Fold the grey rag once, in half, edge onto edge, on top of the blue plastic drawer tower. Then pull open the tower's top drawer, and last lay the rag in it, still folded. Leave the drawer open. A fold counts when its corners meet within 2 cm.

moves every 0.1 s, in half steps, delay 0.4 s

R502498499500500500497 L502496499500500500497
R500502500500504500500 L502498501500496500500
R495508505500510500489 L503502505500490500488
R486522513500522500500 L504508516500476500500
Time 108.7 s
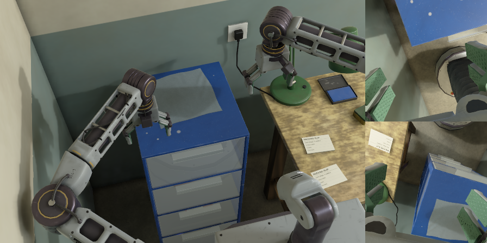C550 R554748487500600500402500478112e640706436 L460777467500600501597499523112e414736378

R477536523500534500486 L508512525500462500486
R469548531500544500500 L507516533499450502500
R464556534502552501484 L508520538499444502484
R463560535502554501500e451514520 L510522540502440501500e526500534
R463558535501554502485e447516519 L510520538502440501485e526498534
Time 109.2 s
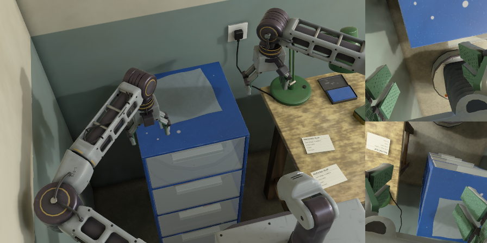C550 R552752489501600499400501490098e638706437 L460779469501600501594499535098e415736379

R463556535501556502500 L510518538502440501500
R463558535502556501485 L512520539502440501485
R463560537502556501500 L510520540502440501500
R461560537501554502485 L510520540502440501485
R463558535501554502500 L510520540500440500500e535504539
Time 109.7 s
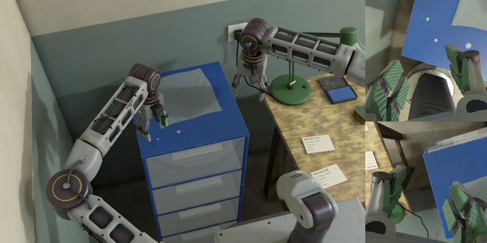C550 R541769501500600499410501543066e624711443 L463786481500600500557500582066e421736389

R463558535502556501487 L512520541499440502488e539502538
R466554534502554501500 L510518538501442502500
R469552531502548501496 L509516534502448501496
R475536524501536502500 L506510524502458501500
R484524512501524502500 L504506514502472501500
